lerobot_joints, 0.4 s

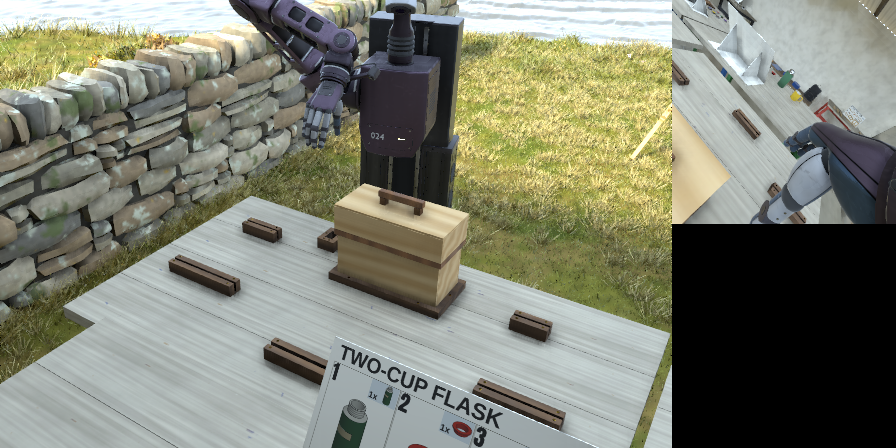R joints 152 35 -117 137 -89 70 -80, 380 -69 342, 9 -1 -100, 99 -6 9, 81, tips 13 -10 103, 18 88 105, 4 89 105, -10 90 102, -23 85 87. Torso joints 604. Base. Camera 1652 400 893, -82 -29 -49, -34 94 1
{"j1.pos": 152.2, "j2.pos": 34.8, "j3.pos": -116.7, "j4.pos": 136.8, "j5.pos": -88.6, "j6.pos": 70.3, "j7.pos": -79.7, "grip.pos": 100, "thumb_x.pos": 13.2, "thumb_y.pos": -10.5, "thumb_z.pos": 103.3, "index_x.pos": 17.7, "index_y.pos": 87.7, "index_z.pos": 104.7, "middle_x.pos": 3.7, "middle_y.pos": 89.2, "middle_z.pos": 105.5, "ring_x.pos": -10.3, "ring_y.pos": 89.8, "ring_z.pos": 102.3, "little_x.pos": -22.9, "little_y.pos": 85.2, "little_z.pos": 87.2, "t1.pos": 604.3, "forward.pos": 0.0, "left.pos": 0.0, "turn_left.pos": 0.0}

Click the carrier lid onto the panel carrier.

{"done": true}
